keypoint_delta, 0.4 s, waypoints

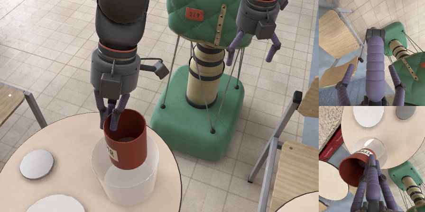R -94 476 341, -17 95 -27, -85 0 53, 8. L 218 499 568, 0 100 0, -93 0 37, 102. Camera 1436, 1 78 63, 100 -1 0

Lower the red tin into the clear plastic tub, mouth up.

R501586501494500504509500495 L500500500500500500500500500
